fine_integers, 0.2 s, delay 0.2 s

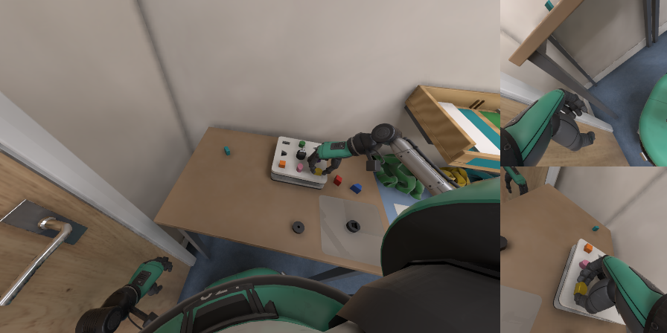R 384 -374 878, 1 0 -100, 65 76 1, 20, tips 15 29 124, 24 63 125, 6 64 125, -10 43 56, -22 42 51. L 245 238 644, 0 1 -100, -88 47 1, 40, tips 15 -19 125, 21 -74 125, 4 -74 125, -12 -75 122, -27 -77 109. Base. Camera 105 -22 1352, 60 -19 -78, -28 -96 2
38396,-37355,87796,10809,29413,46,1974,1494,2900,12427,2378,6313,12520,565,6434,12501,-1013,4313,5611,-2181,4167,5112,24491,23799,64440,-16119,26934,146,4022,1480,-1910,12459,2094,-7431,12535,413,-7431,12512,-1238,-7491,12170,-2741,-7703,10925,0,0,0

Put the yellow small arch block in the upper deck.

38399,-37361,87765,10757,29430,43,2538,1485,2563,12449,2391,6628,12516,563,6742,12523,-1024,4336,5573,-2144,4167,5117,24499,23801,64436,-16120,26934,146,4022,1544,-1912,12382,2091,-7475,12534,409,-7490,12485,-1241,-7510,12166,-2746,-7687,10925,4,2,0
